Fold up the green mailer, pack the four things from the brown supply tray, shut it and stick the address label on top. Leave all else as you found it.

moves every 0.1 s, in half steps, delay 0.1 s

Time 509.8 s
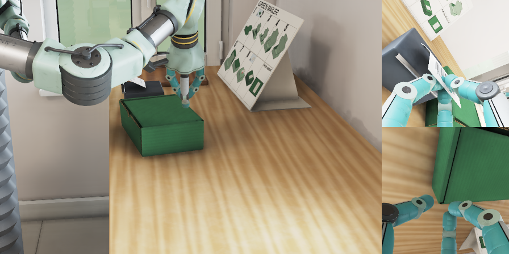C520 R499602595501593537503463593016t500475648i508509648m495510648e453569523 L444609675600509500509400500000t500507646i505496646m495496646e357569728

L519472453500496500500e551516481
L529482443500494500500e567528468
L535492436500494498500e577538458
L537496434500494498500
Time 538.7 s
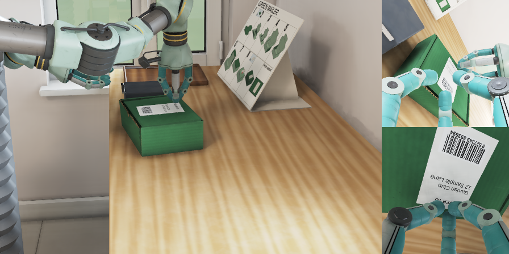C520 R492613630499599517497483599005t500490646i508508647m494509648e451566564 L446603643594532513532405505023t500519647i517490646m483490646e382594704

R505434440504506499500t500481500i518507499m481507499 L504468511503494484500t500521500i518489500m482490500
R505430431504506499500t500476500i522512500m476511500 L506462511506494481500t500525500i522487500m478487500
R506428428504508501500t500474500i524513500m475512500 L505458513507492479500t500526500i524486500m476486500
R507434424504508501500t500473500i525514500m475513500 L503456513507492479500t500526500i524486500m475486500
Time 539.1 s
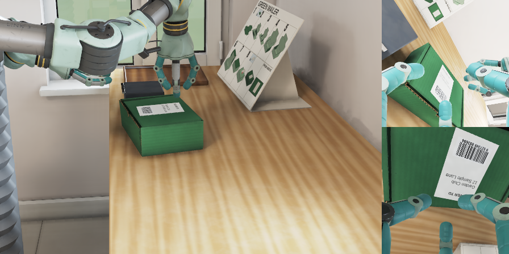C520 R493603621501598519500481598047t500468647i526515646m473516647e453564555 L447598646596524517523403504069t500544647i536479646m464479647e382594704

R509444412504510501500t500473500i525514500m475514500 L501456515505492479500t500525500i524486500m475486500
R510458398504510501500t500474500i525514500m475514500 L501456515505492479500t500523500i523487500m476486500e507488504
R509466385504512501500t500474500i524514500m476514500 L502454517505492479500t500515500m484491499
R505470382502512500500t500481499i518511499m482510499 L504454517505492479500t500508500
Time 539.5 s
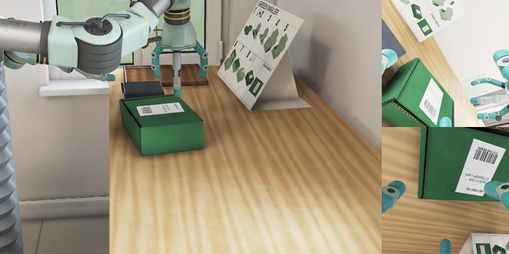C520 R495595607502598522506478597116t500434647i557533647m443533647e456559541 L447591649597511522511401502137t500576647i566462647m433461647e382593704

R505470382502512500500i510506499m490506499 L504456517505492479500t500506499i502499500
R505468384502512500500t500496500e489492410 L502460517505492479500t500503499
R508466387502512500500 L502460517505492479500
R509466393502512500500 L504460517505492479500t500499500
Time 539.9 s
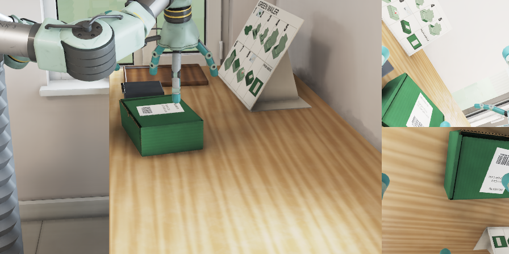C520 R496590587504597523513477596142t500418647i571541646m429541646e455557523 L448584652596499526499400499142t500583646i571459647m429459647e383591705

R509470406502510500500 L505460515506492481500
R502474425502508500500 L503464513506492483500
R500484453
R497490477 L499488504
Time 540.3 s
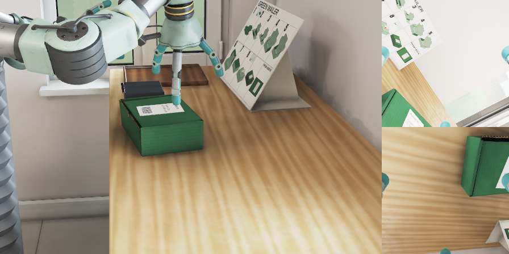C520 R498585572505597524518476595142t500418647i571541646m429541646e452555510 L449577654594488530489401496142t500582647i571459647m429459647e384590705

L498494502
hold
R498496502
R498496502500502500500
hold
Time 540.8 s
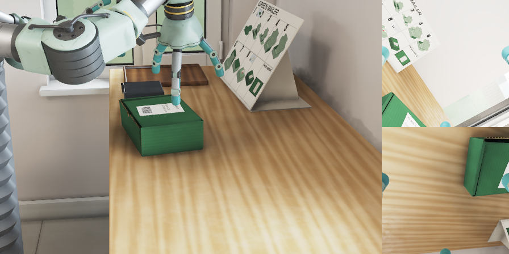C520 R498585570505597524519476595142t500418647i571541646m429541646e451555507 L449576654594486531487401495142t500582647i571459647m429459647e384590705

hold
hold
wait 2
R498498502 L497498503
hold
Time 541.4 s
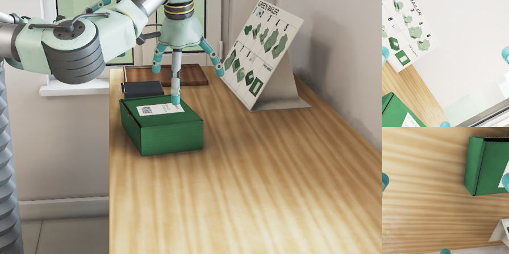C520 R498585570505597524520476595142t500418647i571541646m429541646e451554508 L449576654594487531487401495142t500582647i571459647m429459647e384590705

hold
hold
hold
hold
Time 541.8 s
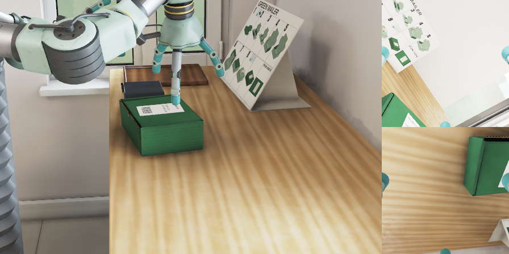C520 R498585570505597524520476595142t500418647i571541646m429541646e451555508 L449576655594486531487401495142t500582647i571459647m429459647e384590705

hold
hold
hold
hold
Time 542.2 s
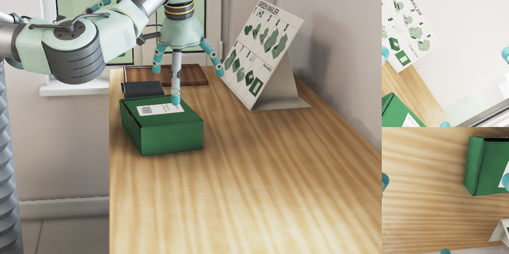C520 R498585570505597524520476595142t500418647i571541646m429541646e451555508 L449576655594486531487401495142t500582647i571459647m429459647e384590705

hold
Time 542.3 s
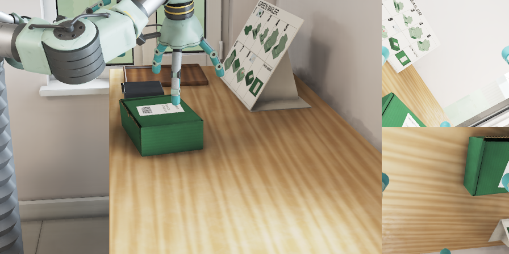C520 R498585570505597524520476595142t500418647i571541646m429541646e451555508 L449576655594486531487401495142t500582647i571459647m429459647e384590705

hold
hold
hold
hold
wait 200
done
